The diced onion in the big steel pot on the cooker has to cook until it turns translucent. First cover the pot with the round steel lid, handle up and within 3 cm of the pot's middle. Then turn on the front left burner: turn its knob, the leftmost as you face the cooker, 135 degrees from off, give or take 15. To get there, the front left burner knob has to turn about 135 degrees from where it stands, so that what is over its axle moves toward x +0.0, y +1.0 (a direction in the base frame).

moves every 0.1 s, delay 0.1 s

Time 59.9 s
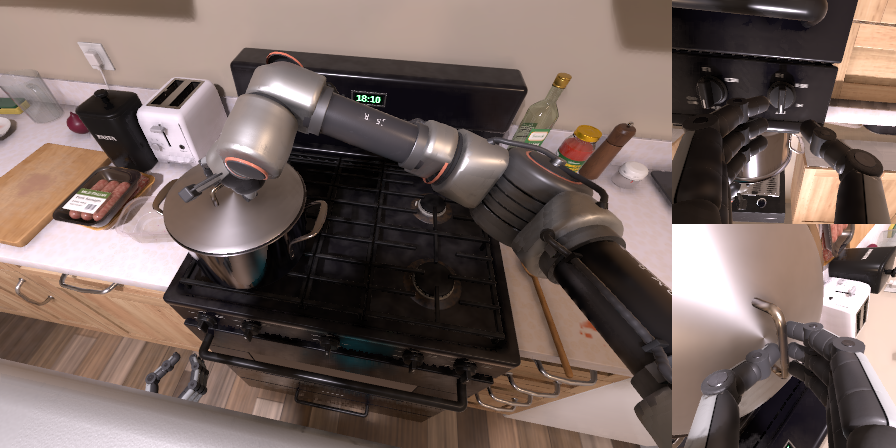C551 R453595354455573552441432544004t500488645i523509646m500509646r477509646e561568317 L421674294517500599401501517031t500526645i523477646m500477646r477477646e425613180

R501499499t500518491i500492497m500491496r500491496 L502500511500500501500t500498500i500502500m500502500r500502500
Rt500506498i500497499m500497499r500497499 L504500521i500501500m500501500r500501500
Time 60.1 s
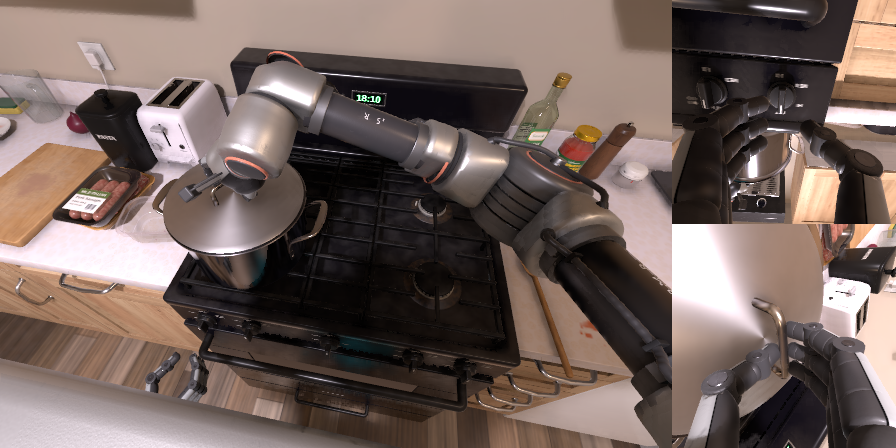C551 R453595354455573552441432544004t500488645i523509646m500509646r477509646e561568317 L422674296517500599401500517031t500525645i523477646m500477646r477477646e425614181

R502497498t500499500i500501500m500501500r500501500 L505500526t500490497i500505499m500505499r500505499
R503495496t500499500i500501500m500501500r500501500 L506500526t500496500i500503500m500503500r500503500
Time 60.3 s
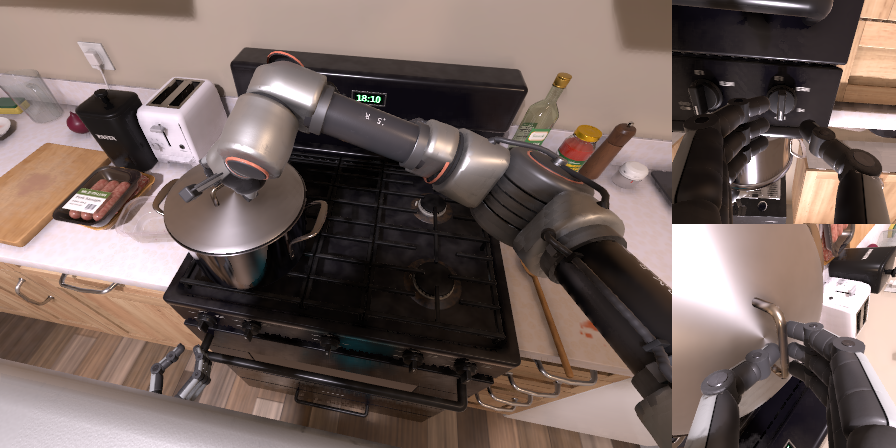C551 R454595354455573551441432544006t500487645i523510647m500510647r477510646e562568317 L423674301517500599401500517028t500523644i523478646m500478646r477478646e426617183

R507490493t500499500i500502500m500502500r500502500 L505500522500501500500t500493498i500504499m500504499r500504499
R513485490500501500500t500498499i500502499m500502500r500503500 L504499518t500501502i500501501m500501501r500501501
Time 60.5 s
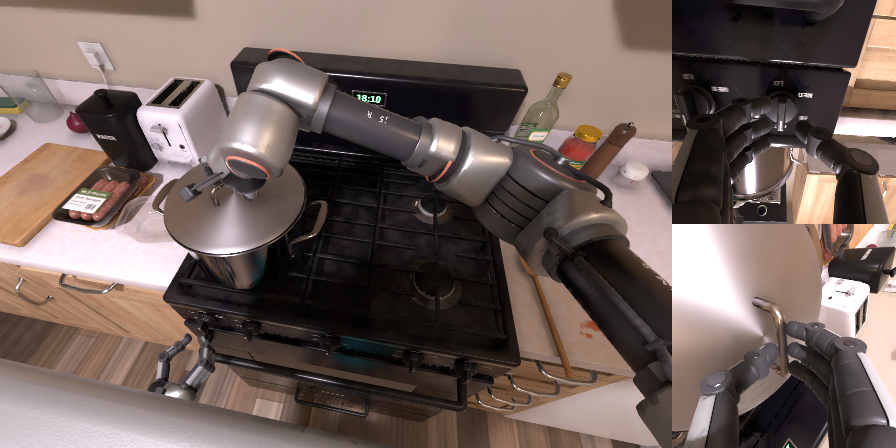C551 R455593352455573552441432544007t500486645i523511647m500511646r477510646e563567317 L424674306517500598402500517022t500520644i523480646m500480646r477480646e426619186

R523481489500503500500t500495500i500506500m500506500r500507500 L503500514t500498501i500504500m500504500r500504500
R532478491500504500500t500489500i500512500m500512500r500512500 L502500510t500498502
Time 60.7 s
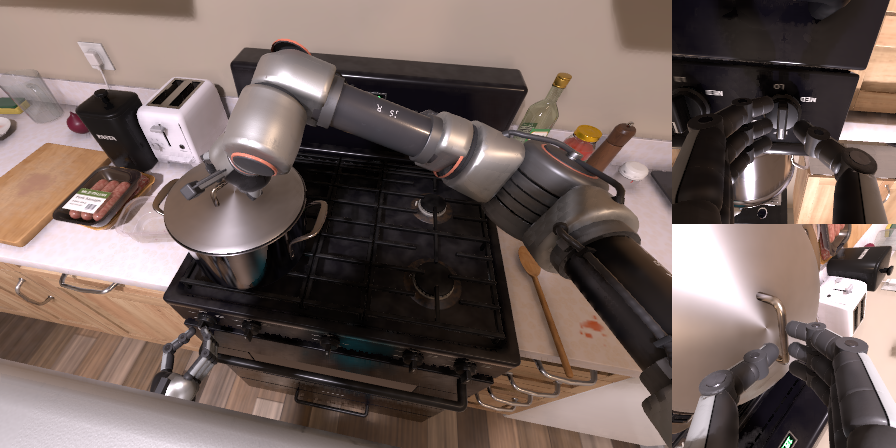C551 R459588350455572553442432545010t500485645i523512646m500513647r477513646e567565318 L424674310518500598402500518021t500519645i523481646m500481646r477481646e426621188

R541479495500506500500t500484500i500516500m500516500r500516500 Lt500496500i500505500m500505500r500505500
R547482500500508500500t500486500i500515500m500515500r500514500e533494498 Lt500495500i500504500m500504500r500504500
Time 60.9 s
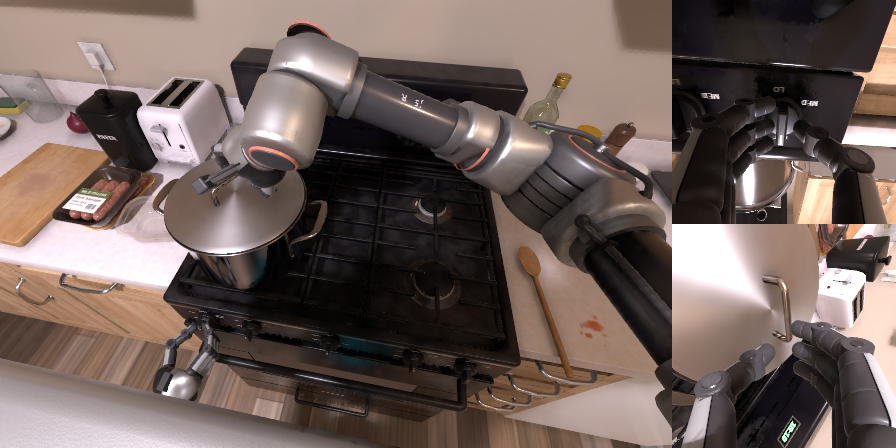C551 R468584349457572555445431547025t500478645i523520646m500521647r477521646e574562318 L424674311518500598402500518016t500518645i523484646m500484646r477484646e426622189

R550487505499509499500t500490500r500510500 L500500500t500495499i500504500m500504500r500504500
R550491509499509499500 Lt500495500i500504500m500505500r500504500
